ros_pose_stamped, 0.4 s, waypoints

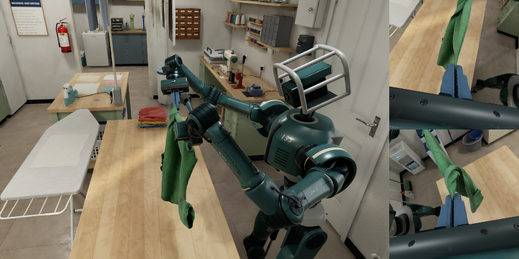R 510 -150 1378, 4 73 -68, 97 -20 -16, 2. L 504 108 1378, 8 -74 -67, -99 -10 0, 2. Base. Camera 622 845 1790, -17 -87 -46, -98 18 2
right_pose: {position: {x: 0.5096, y: -0.1504, z: 1.3778}, orientation: {x: -0.729, y: -0.556, z: -0.258, w: 0.305}}
right_gripper: {position: 0.0025}
left_pose: {position: {x: 0.5037, y: 0.1081, z: 1.3783}, orientation: {x: 0.678, y: -0.612, z: 0.302, w: 0.273}}
left_gripper: {position: 0.0025}
base: {forward: 0.0000, left: 0.0000, turn_left: 0.000}

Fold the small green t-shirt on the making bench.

right_pose: {position: {x: 0.5102, y: -0.1494, z: 1.3772}, orientation: {x: -0.794, y: -0.445, z: -0.218, w: 0.352}}
right_gripper: {position: 0.0000}
left_pose: {position: {x: 0.5041, y: 0.1091, z: 1.3785}, orientation: {x: 0.679, y: -0.611, z: 0.303, w: 0.273}}
left_gripper: {position: 0.0001}
base: {forward: 0.0000, left: 0.0001, turn_left: 0.000}
